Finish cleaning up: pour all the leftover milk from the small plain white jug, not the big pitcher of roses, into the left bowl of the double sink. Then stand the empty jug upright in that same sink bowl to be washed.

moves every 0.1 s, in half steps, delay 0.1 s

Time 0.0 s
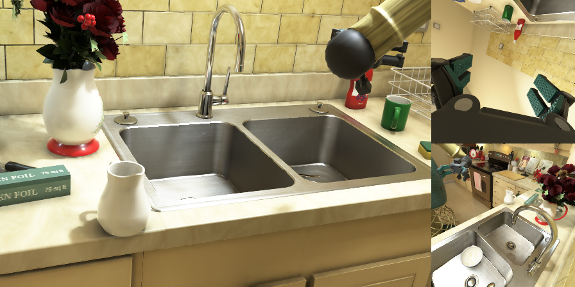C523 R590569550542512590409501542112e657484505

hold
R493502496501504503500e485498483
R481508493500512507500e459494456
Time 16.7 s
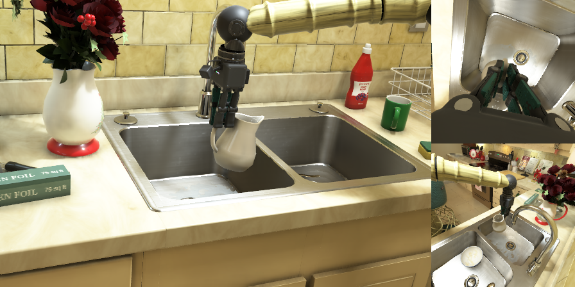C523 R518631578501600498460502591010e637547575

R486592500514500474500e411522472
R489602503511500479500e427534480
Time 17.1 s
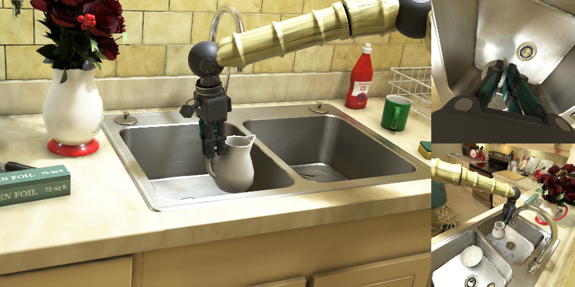C523 R515655579519598508460500592010e616554569

R502578501e478534505
R500564500e482530503
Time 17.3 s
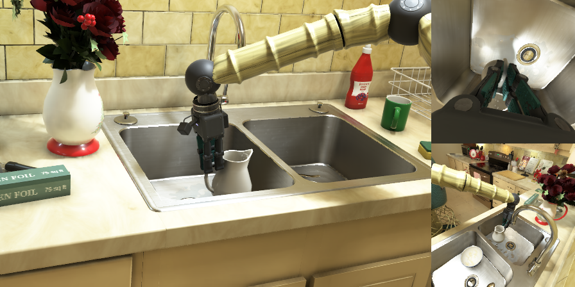C523 R515662579519598508460500592010e615556569

R499550497e485524502
R501540498e486520500
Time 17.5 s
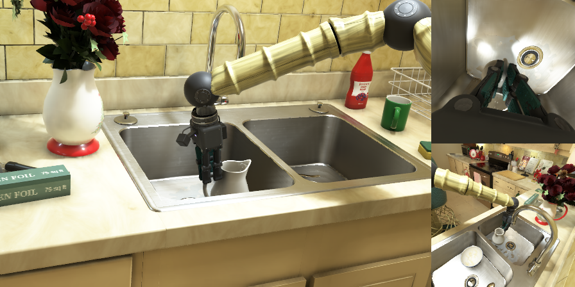C523 R515670579519598508460500592010e612561570

R501524498e491512499
R501516498e493510500
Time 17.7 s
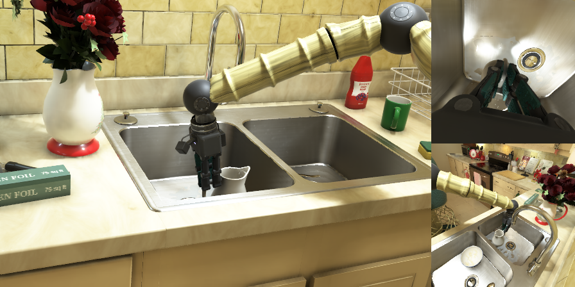C523 R515673580519598508460500592010e612561570

R499506497
hold
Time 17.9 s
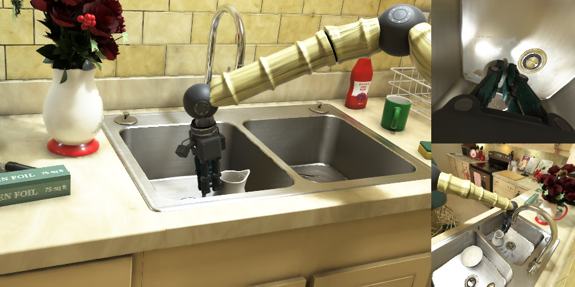C523 R515675579519598508460500592010e611563570

hold
R501496498502500497500
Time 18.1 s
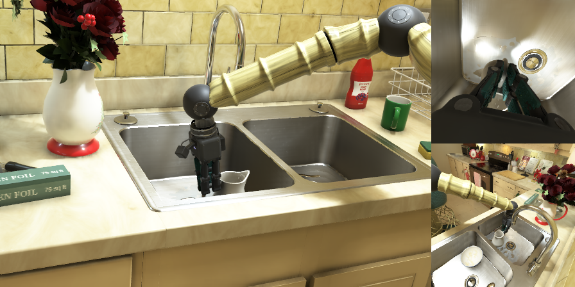C523 R515675579518598508460500592010e611563570

hold
hold
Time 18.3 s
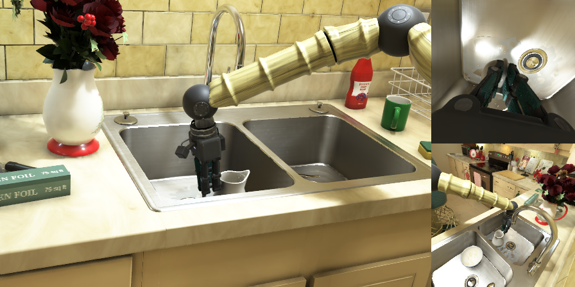C523 R515675579519598508460500592010e611563570

hold
hold
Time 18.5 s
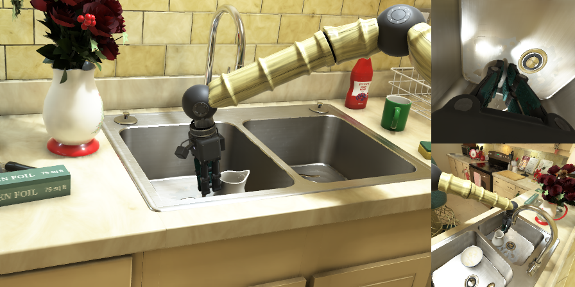C523 R515675579519598508460500592010e610563570

hold
R500494496
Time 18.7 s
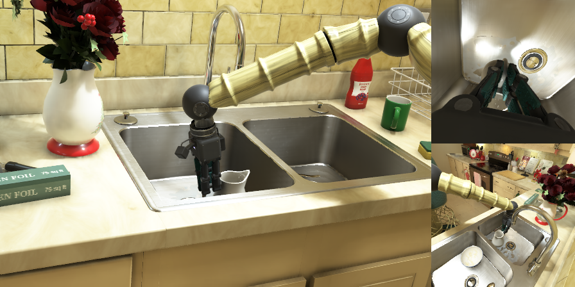C523 R515675579519598508460500592010e610563570

hold
hold
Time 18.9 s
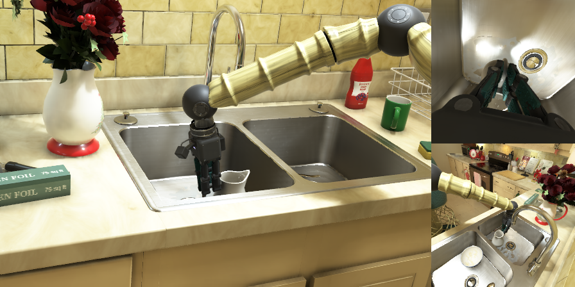C523 R515675579519598508460500592010e611563570

hold
hold
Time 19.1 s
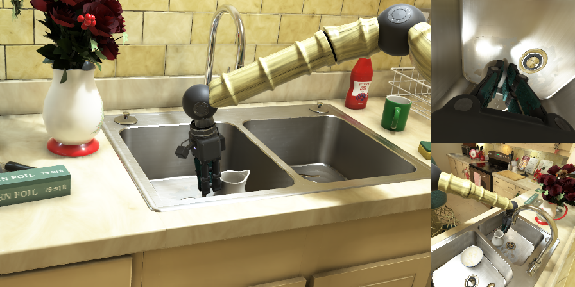C523 R515675579519598508460500592010e611563570

hold
R501498498
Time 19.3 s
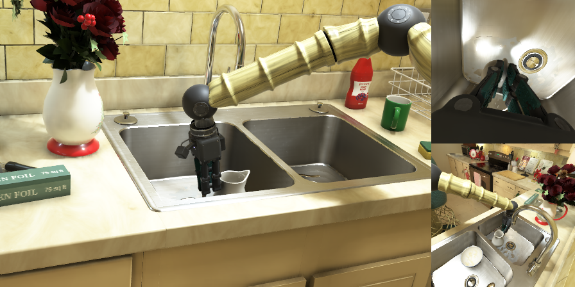C523 R515675579519598508460500592010e611563570

R501502498
R500506500
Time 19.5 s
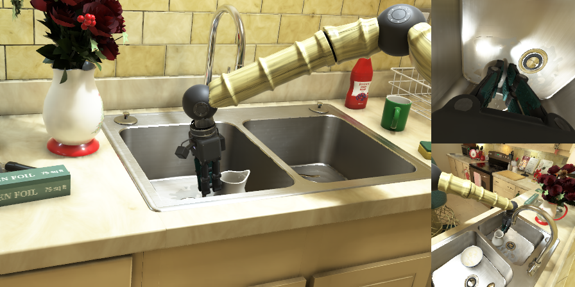C523 R515675579519598508460500592010e611563570

R500506500
R501496498
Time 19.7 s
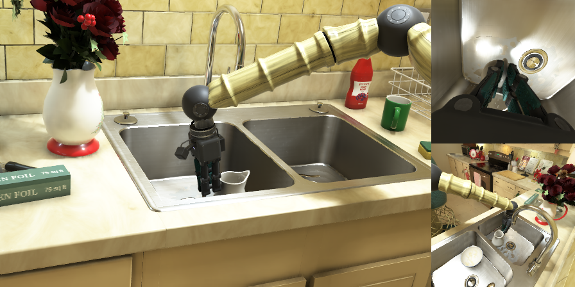C523 R515676579520598508460500592010e610563570

hold
hold
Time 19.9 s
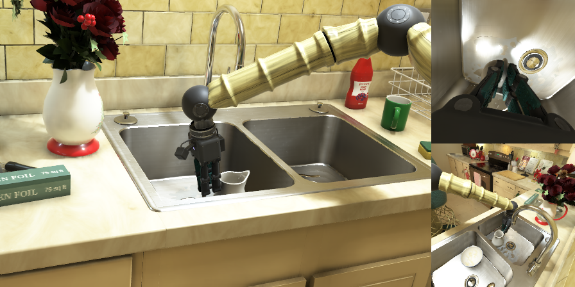C523 R515675579519598508460500592010e610563570

hold
hold
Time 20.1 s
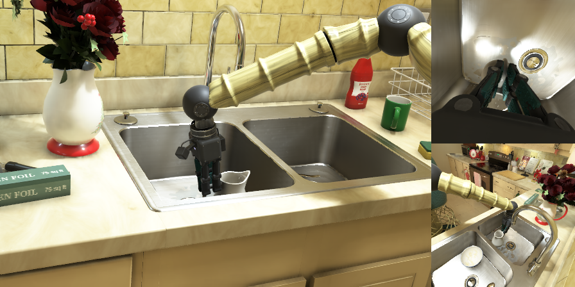C523 R515675579519598508460500592010e610563570

hold
R500498500500500500534
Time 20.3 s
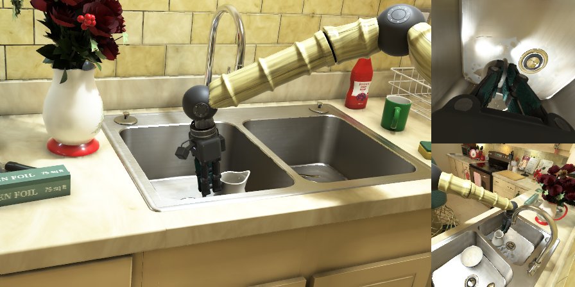C523 R515675579519598508460500592010e610563570

R498496499
R499494497
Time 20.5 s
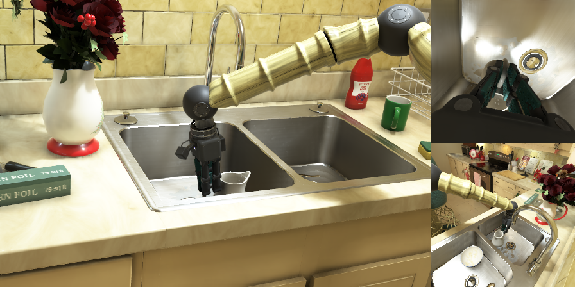C523 R515675579519598508460500592020e611563570

R499490497500500500517
R498476496
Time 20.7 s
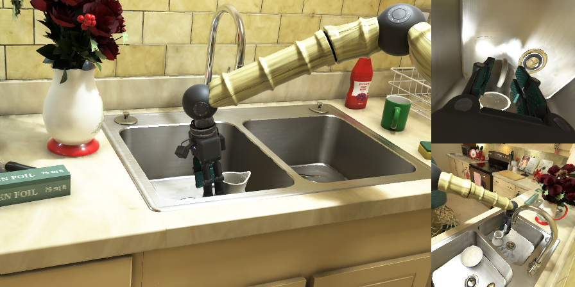C523 R515674579519598508460500592048e611562570

R494456494500500500505
R492434490
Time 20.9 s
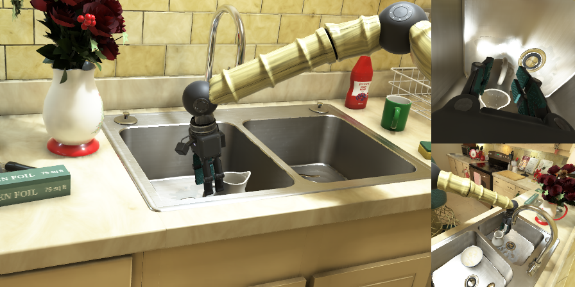C523 R515671579519598508460500592051e611561569

R494418487500500500505e514464492
R500410486e520462494
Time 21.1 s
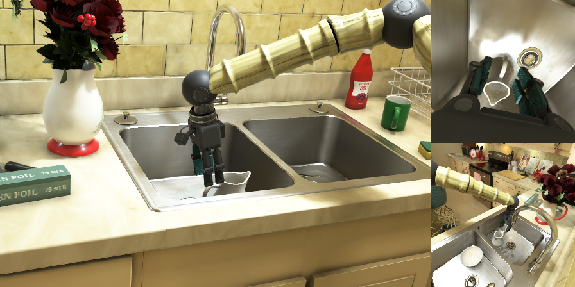C523 R514661577519598508460500592059e613556568

R502412485501500498505e520462491
R503414483e519462488
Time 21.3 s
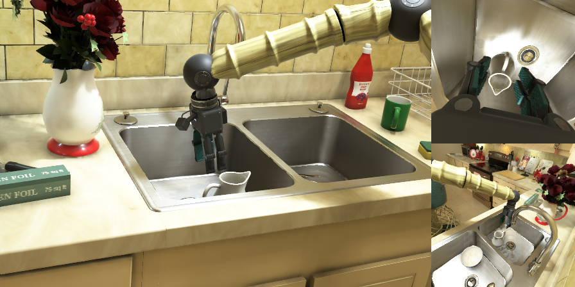C523 R514651576519598508460500592064e615551567

R506414480500500500504e521460489
R510412480e524460489
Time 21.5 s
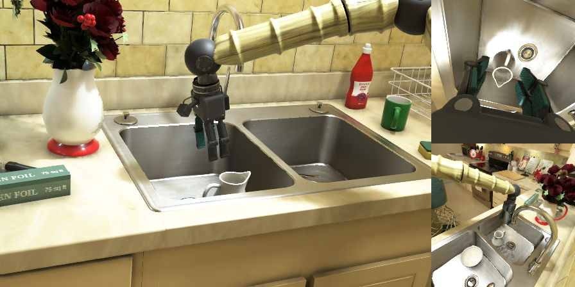C523 R514644574519598509460500592066e616549567

R512416481e524462489
R511430483e518470490
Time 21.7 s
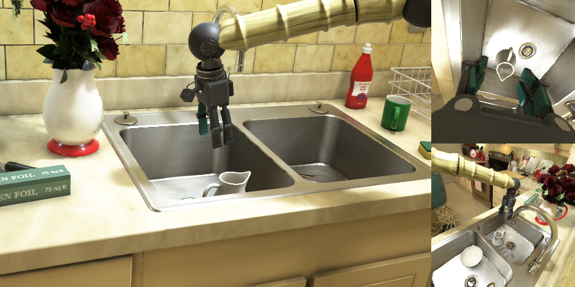C523 R516632572518598508460500592068e621543565

R509448486e513478494
R504472493
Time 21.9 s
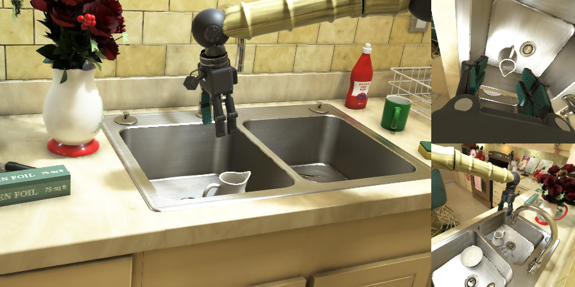C523 R517626570518598508460500592068e623540564

R501492498501500498503
hold
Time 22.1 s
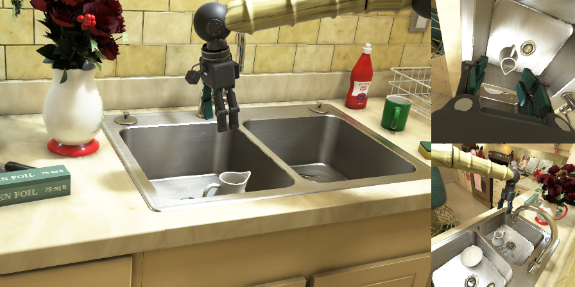C523 R517625570519598509460499592071e623539564

hold
hold
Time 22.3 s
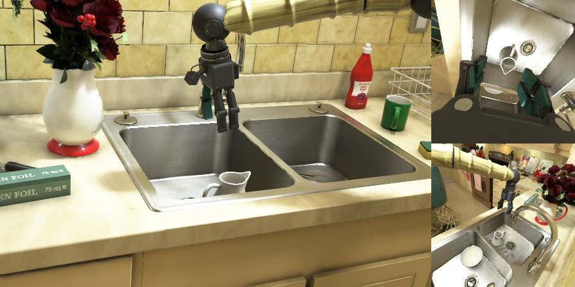C523 R517626570519598509460499592071e623539564

hold
hold
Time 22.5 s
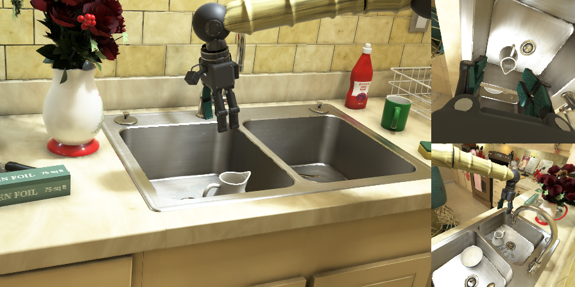C523 R517625570519598509460499592071e622539564

hold
hold
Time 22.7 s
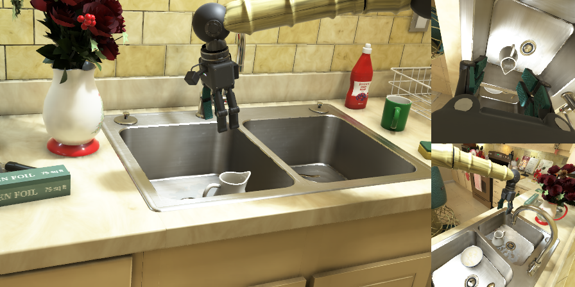C523 R517625570519598509460499592071e622539564

hold
hold
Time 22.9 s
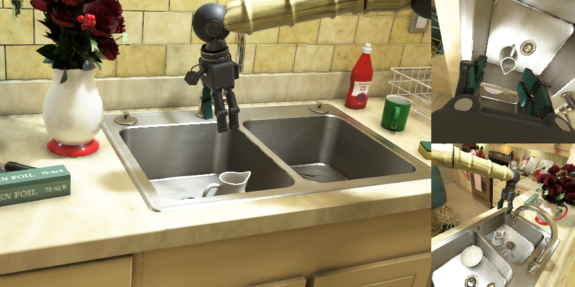C523 R517625570519598509460499592071e622539564

hold
hold
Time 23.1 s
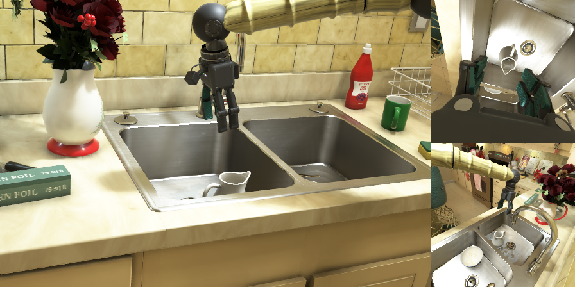C523 R517625570519598509460499592071e622539564

hold
hold
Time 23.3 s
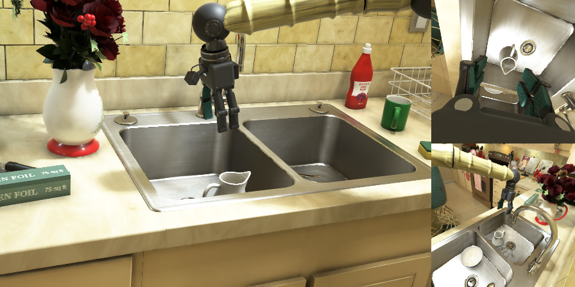C523 R517625570519598509460499592071e622539564

hold
hold
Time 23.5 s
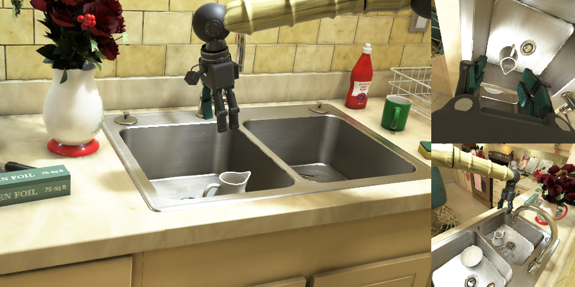C523 R517625570519598509460499592071e622539564

hold
hold
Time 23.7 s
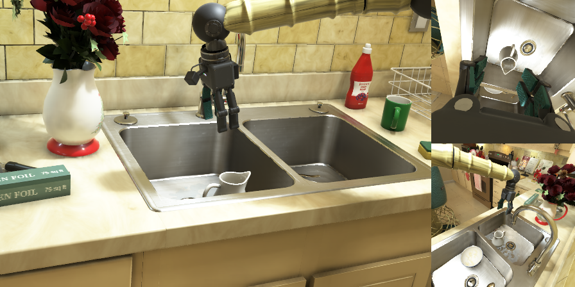C523 R517625570519598509460499592071e622539564

done
